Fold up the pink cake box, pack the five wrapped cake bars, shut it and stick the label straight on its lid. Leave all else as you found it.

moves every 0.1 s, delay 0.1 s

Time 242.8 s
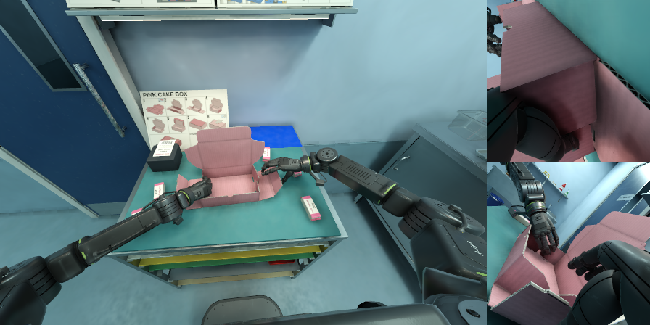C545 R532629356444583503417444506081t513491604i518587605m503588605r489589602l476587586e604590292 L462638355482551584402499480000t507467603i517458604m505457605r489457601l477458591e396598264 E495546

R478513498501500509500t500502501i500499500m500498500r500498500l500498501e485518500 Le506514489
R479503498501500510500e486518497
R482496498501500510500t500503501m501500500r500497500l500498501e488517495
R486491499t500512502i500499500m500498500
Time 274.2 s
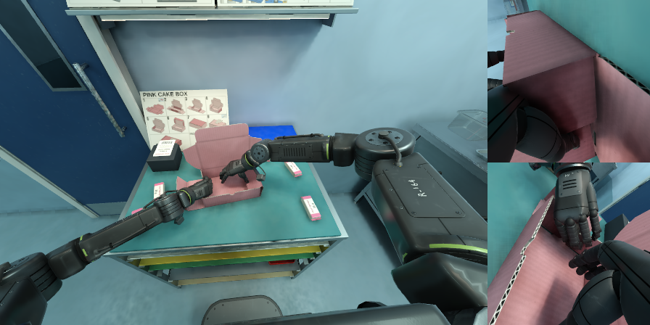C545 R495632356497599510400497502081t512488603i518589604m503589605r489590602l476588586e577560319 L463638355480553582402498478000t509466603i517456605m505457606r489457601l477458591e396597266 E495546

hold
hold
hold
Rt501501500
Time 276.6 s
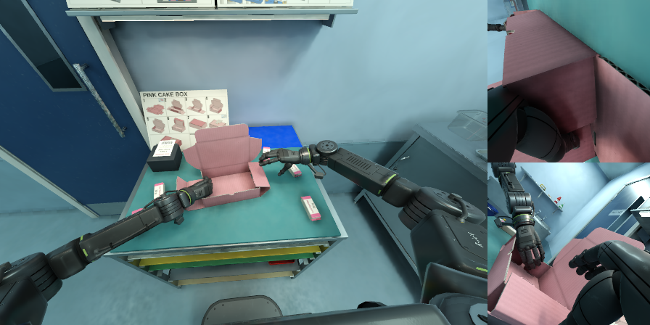C545 R530617360439579505421439501081t513490603i518589604m503589605r489590603l476588586e606582295 L462638356481553582402498478000t509466603i517456605m505457606r489457601l477458591e396597266 E495546

hold
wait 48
Rt500502501i500499501m500499500
R497501502500500503500t500511501i500490501m500494500r500494500l500496502
R495504504499500506500t500516501i500485501m500488500r500488500l500491504
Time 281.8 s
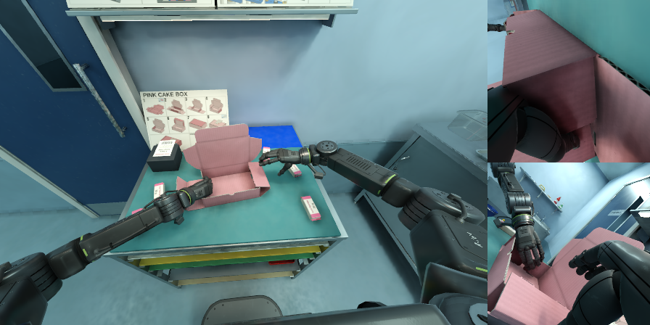C545 R530617360438578505422438501081t513492604i518586605m503588605r489589603l477587586e606582295 L462638356481553582402498478000t509466603i517456605m505457606r489457601l477458591e396597266 E495546

R494507506498501509500t500511500m500488500l500492504
R493509507498501510500i500490499m500488500r500490499l500495503e485521501
R493512506498501509500t500506500i500489500m500488500r500489500l500492502e483524500
R494516506499500508500t500506499i500494500m500489500r500488500l500490502e480526499
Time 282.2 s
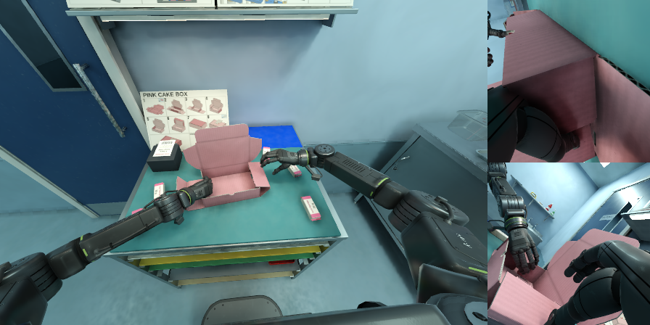C545 R528619361432573504427431502055t513505607i518571605m503574605r489576602l477578590e603586296 L463638355481553582402498478000t509466603i517456605m505457606r489457601l477458591e396597266 E495546

R495518504499500506500t500501498i500495500m500495500r500495500e481524499
R496519502t500505499m500496500r500495500l500495500e483521498
R497514501t500503500l500496500
R498510501t500504500
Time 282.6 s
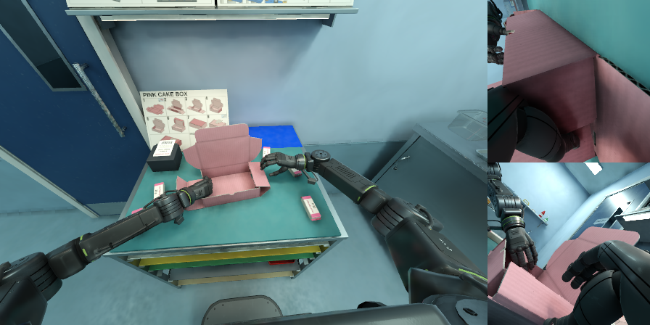C545 R527624363427568504432427503042t513510604i518565605m503565605r489566602l477568592e597593296 L463638355481553582402498478000t509466603i517456605m505457606r489457601l477458591e396597266 E495546

R499512500i500499500
R498517500t500509499i500495500m500497500r500499500e489512498
R490516499500501498500t500501500i500499500m501500500
R482510498500500495500t499500500i500501500m500501500r500500499
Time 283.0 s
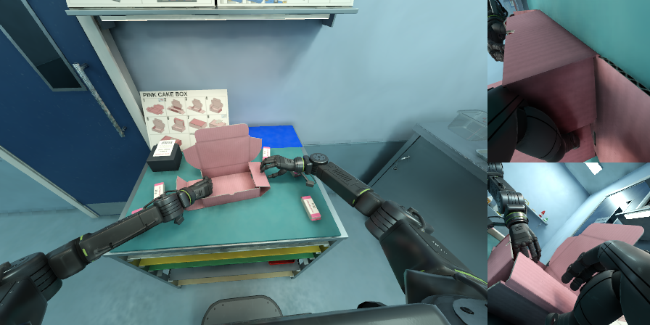C545 R526629363427568504432427503033t513516604i518561605m503563605r489564602l477566592e593597295 L462638355481553582402498478000t509466603i517456605m505457606r489457601l477458591e396597266 E495546

R475501498500500490500t500498500i500503500m500502500r500501500
R474495498499500485500r500501500
R473493500499498479500
R474494501499497474500
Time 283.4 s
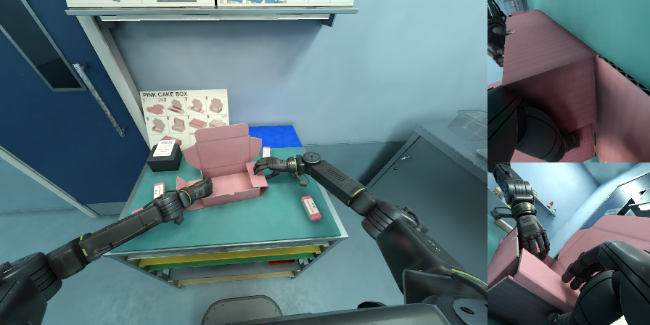C545 R519629362437578503422437504038t513513604i518564605m503564605r489565602l477566592e593595297 L462638355480553582402498478000t509466603i517456605m505457606r489457601l477458591e396597266 E495546

R474497502499497467500t500501500
R477500502499498462500
R481504504500499460500e483458532
R486508505500500462500t499501500i500498500m500497500r500497500l500498500e477461531
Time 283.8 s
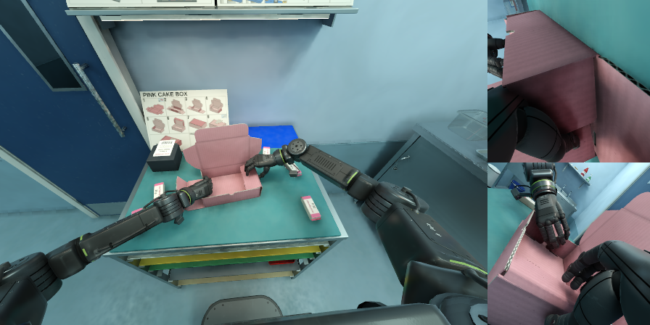C545 R513629362471596499404471501040t513511604i518564605m503565605r489565602l477566592e590584306 L462638356480553582402498478000t509466603i517456605m505457606r489457601l477458591e396597266 E495546

R491510507500500466500t500507500m500499500r500494500l500494500
R495511508501499471500t501521497i500491499m500496499
R499508508501498478500t503536489i499484496m500492498
R500506507500497485500t504541483i499481494m500490497r500494499
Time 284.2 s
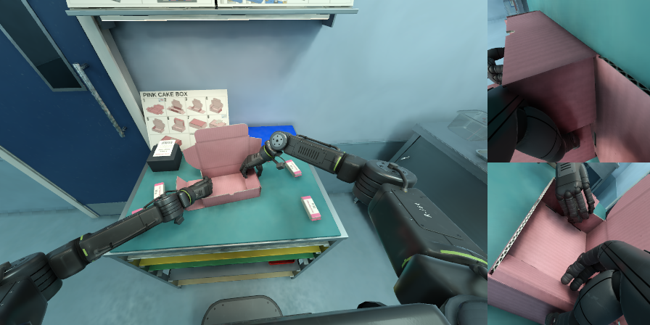C545 R512632364501600500400501501030t513518604i518558605m503562605r489561602l477561592e584577312 L462638356480553582402498478000t509466603i517456605m505457606r489457601l477458591e396597266 E495546

R500504505500498488500
R500502502500498490500t505529485i500485494m501490497r500493498l500495500
R498500500500499493500t504523488i500485495m501491498r501493498l500493500
R499500500t503521490i500486495l500497500
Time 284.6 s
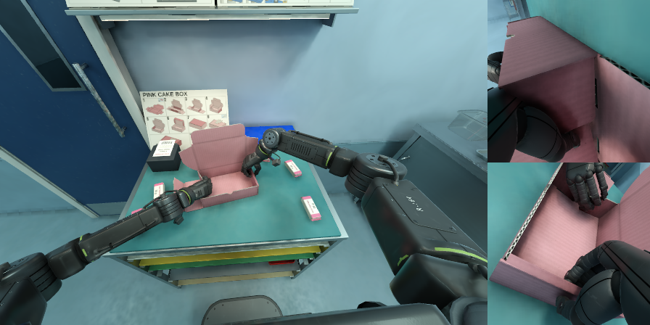C546 R513634366515599500401515498005t513533601i517549602m504553603r489557602l477558592e578574315 L462638356480553582402498478000t510465603i517455605m505457606r489458600l477458591e396597265 E495546

Rt502518492i500491497m500494499r500496499l501498499
Rt501513495i500496499m499497499r500498500l501498499
R500501500t501506498i500499500m499498500r500499500l500499500
Rt500502500i500501501m500499500r500499500l499501500
Rt500499501i500502501m500500501r500499500
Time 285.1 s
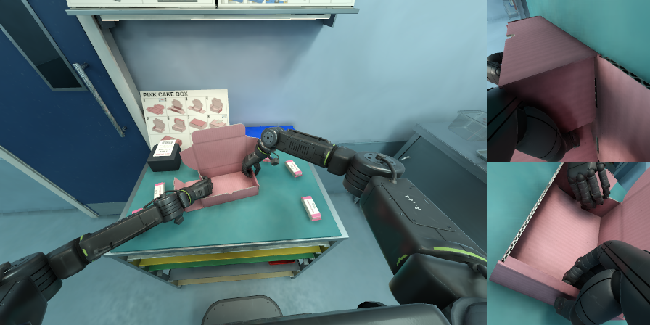C546 R513633366517599500401517498007t513531602i518549603m503553604r490556602l477558592e578573315 L462638356480553582402498478000t510465603i517455605m505457606r489458600l477458591e396597265 E495546

Rt500497501i500503501
Rt500498501i500501500m500499500l500499500
Rm500498500
R501501500502499500500t500501500
R500502502508496504500t501508497i500496499m500497499
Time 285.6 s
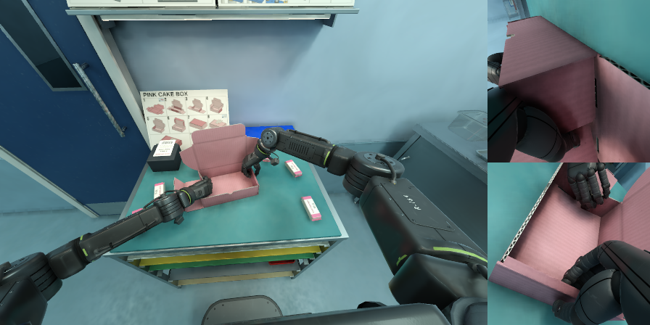C546 R513634366517599500401517498011t513528604i518551604m503553605r490556602l477558592e578574315 L462638356480553582402498478000t510465603i517455605m505457606r489458600l477458591e396597265 E495546

R500500500500500500500t502515494i500493498m500495498r500498499l500499500 L500500500500500500500
Rt501515494i499492498m500495498r500497499
Ri499494498l500499500
Rm500495499
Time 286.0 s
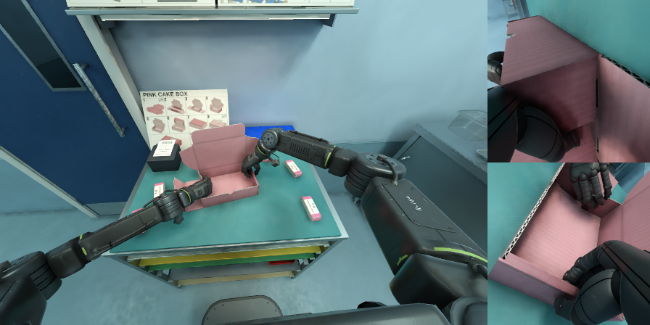C546 R513634366516599502401516497006t513531602i518549604m503552604r490556602l477557592e578574315 L462638355480554581403498478000t510465603i517455605m505457606r489458600l477458591e396597265 E495546

Rt502514495l500499500
Rt502513496i500495499
R501500499505497503500t502510497i500497499m500496499r500499500 L501502498
R501502500513493508500t502507498i500498500m500497500 L502504498
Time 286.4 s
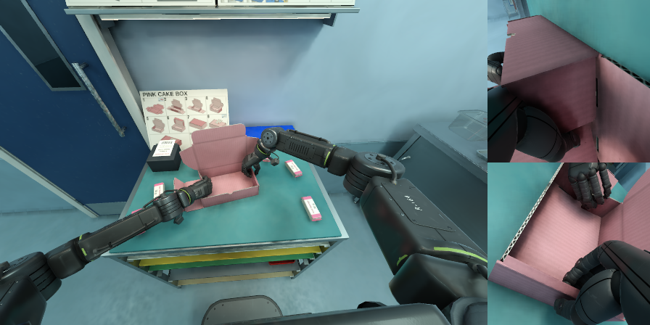C546 R513634365516599501401516497006t513531603i517548604m503552605r490555602l477557592e578574315 L462638355480554582403498478000t510465603i517455605m505457606r489458601l477458591e396597265 E495546

R501503502520489512500t501504499i501500500m500498500r500500501
R501505504524487514500t500501499i500501500m500499499 L502504498
R499507506526486515500t499500500i500502500m500499499
R499507506526486516500r500499500
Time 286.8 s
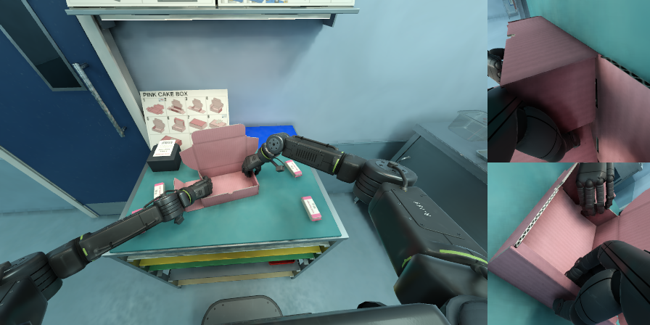C546 R513635367501597525401504487009t513529603i517550604m503551605r490555603l477556592e586578310 L462638355480554582403498477000t510465603i517455605m505457606r489458600l477458591e396597265 E495546

R499506504525489516500t501511496i500495498m500498499r500497499l500499500 L501504498
R500506501523494516500t503525488i500487495m501494498r500495498e519520480
R501505499521498516500t505536479i499481492m501491496r500494498l500498500
R500506498520501516500t505533480l500498500
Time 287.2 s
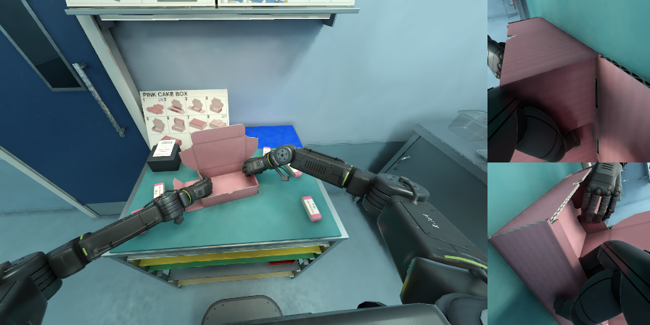C546 R512636369484587546403494477004t513532603i518548603m504550604r490552601l477556592e591583306 L462639355480554581403498477000t510465603i517455605m505457606r489458600l477458591e396597265 E495546

R499506498518502515500m500491496l500498500
R499506498516503514500r501496499l500498500
R499506499511502511500r501495498
R498505500507502507500t505531482i497485493l501497499
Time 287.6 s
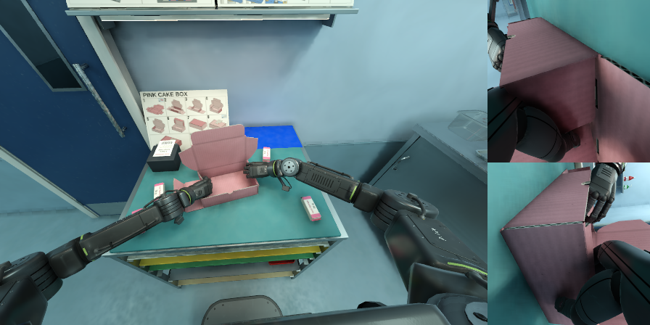C546 R512637369471573562404481477003t512533602i520547604m503550605r490553602l476555592e596591298 L462639356480554581403498477000t510465603i517455605m505457606r489458600l477458591e396597266 E495546

R497506500504501506500t506529483i497486493m500491496
R497507500503501507500t506528485i497487494
R497508500503501507500t506527485m501492496l502497499
Rt507527486i498488495m501492496
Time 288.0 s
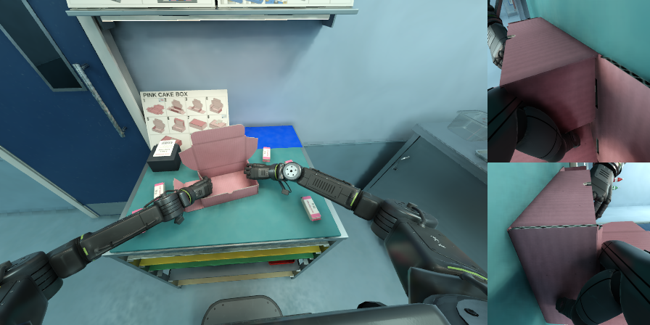C545 R512637369467568565406476477004t511532602i517547603m503550605r490553602l476556592e596595295 L462639356480554581403498477000t510465603i517455605m505457606r489458600l477458591e396597266 E495546

Rt507526486 L501502499
Rt508527486l502497499 L501501499t507467481i499520490r501502500
L501500499t503484493i499509496m499505497r500501500
Rt509528485 Lt500501500i501500500m500499500r500500499
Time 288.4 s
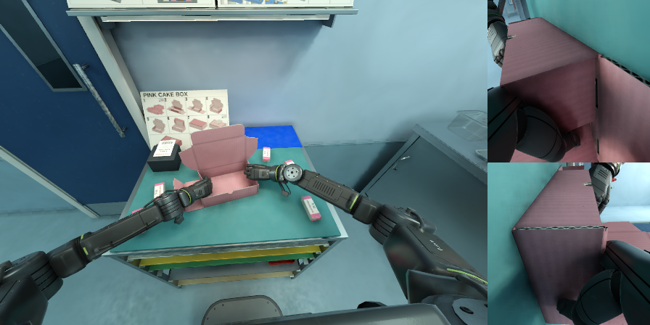C545 R512637370466566567406475477004t510532602i516547603m504550605r490554602l476557591e596596294 L462639356480554581403498477000t510466603i517454606m505457606r490458601l477458591e396597266 E495546

Rt507528484i501486494r500495498l501498500 L501500499i501499500r500499499l500499500
Lt500501500i500499500m501499500r500498500l500498500
Lt500501500i500498500m501498500r500497500l500497500
Lt500502500i500496500m501496500r499495500l500495500
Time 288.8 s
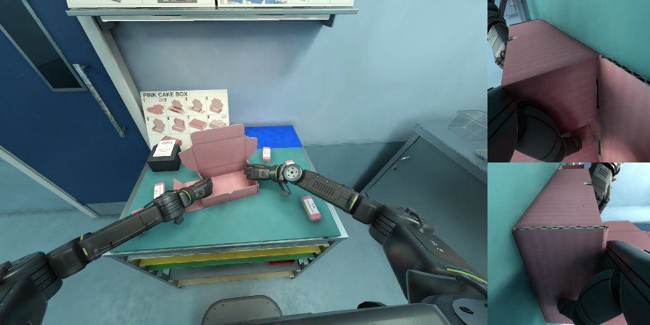C545 R512637370466566567406475477003t510533602i521546604m504550605r489554602l476558592e596597294 L462638356480554582403498478003t510469604i517452606m506455606r490456600l477456591e396597266 E495546

R497505500 Lt501509500i500491499m500492499r500491501l499488501
Lt502513501i500491500m499491500r500490501l499489501
Lt503513501m499491500r500490502l500492501
Rt507527485i495486493r501494498 Lt502509500i500497500m498494500r500494501l501494500
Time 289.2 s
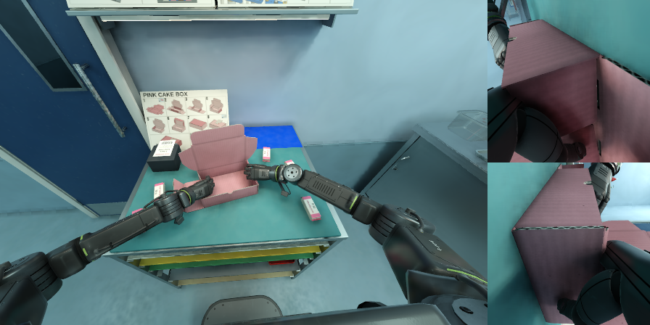C545 R512637370466566567406474477003t510533602i521546604m504551605r489554602l476558592e596597294 L462638355480554582402498478021t512479604i518444605m505447606r489447601l476445592e396597266 E495546

Lt502505500
hold
Rt509528485i500486494m500491496l502497500 L500498500t501500500
L500494500t500501500i500497500m500497500r500496500l500496500
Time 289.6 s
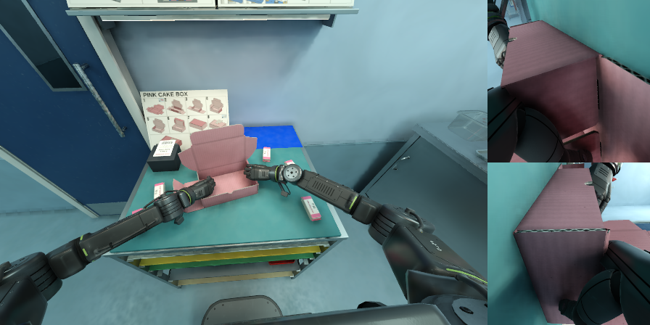C545 R511638369466567566406475477003t508533602i515547604m503550605r490554602l476558592e596597294 L463638355480554582402498478031t514486604i518442605m504442606r489442602l477441592e396597265 E495546

L500488500t500504500i500494500m500494500r500494500l500494500
L500483500t499504500
L500481501492497497500r500497500
L500482502479494493500t499499500
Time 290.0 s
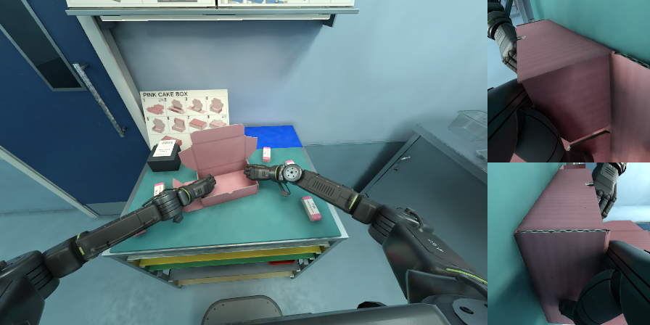C546 R511638369466567566406475477003t508533602i514547604m503550605r490554602l477558592e596597294 L463635355480554582403498478040t514489604i518437605m504437606r489437602l477435592e395596266 E495546

L500482503468492490500t499497500
Rt511527485i503487494r500495499l500497499 L500483503462491488500
L500481503463492488500t500497500
L500479502467493488500
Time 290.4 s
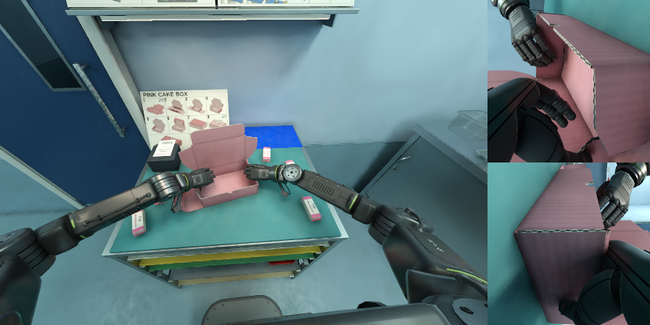C546 R511638369466567566406475477003t508533602i517547604m503550605r489554602l477558592e596597294 L462630356481582555405500468038t513487604i518436605m504436606r489436602l477435592e394584276 E495546

Ri500486493r501494498l499498500 L500476502472495489500
L499475501474496490500t500501500i500498500m500498500r500498500l500498500
L488471493478497488500t500507500i500493500m500493500r500492500l500492500
Rt511528484l500497500 L474465482482496484500t500513500i500488500m500488500r500487500l500490500
